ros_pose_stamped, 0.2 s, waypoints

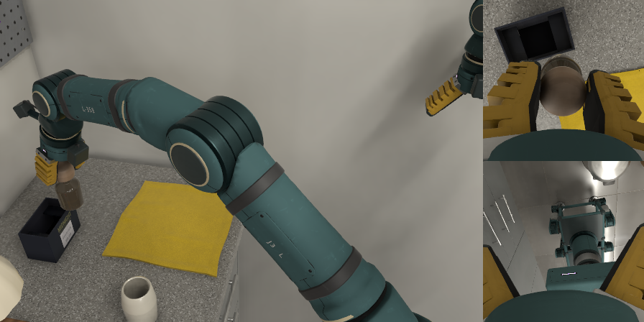R 545 58 283, 0 0 -100, 0 -100 0, 87. L 354 801 192, 14 31 -94, 91 -42 0, 37. Camera -295 315 782, 77 16 -62, 20 -98 0
right_pose: {position: {x: 0.5454, y: 0.0579, z: 0.2835}, orientation: {x: -1.000, y: 0.000, z: 0.000, w: 0.000}}
right_gripper: {position: 0.0870}
left_pose: {position: {x: 0.3537, y: 0.8013, z: 0.1917}, orientation: {x: -0.830, y: -0.531, z: -0.144, w: 0.092}}
left_gripper: {position: 0.0368}

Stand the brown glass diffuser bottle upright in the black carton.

right_pose: {position: {x: 0.5453, y: 0.0579, z: 0.2835}, orientation: {x: -1.000, y: 0.000, z: 0.000, w: 0.000}}
left_pose: {position: {x: 0.3359, y: 0.8446, z: 0.1907}, orientation: {x: -0.818, y: -0.549, z: -0.142, w: 0.095}}
left_gripper: {position: 0.0271}
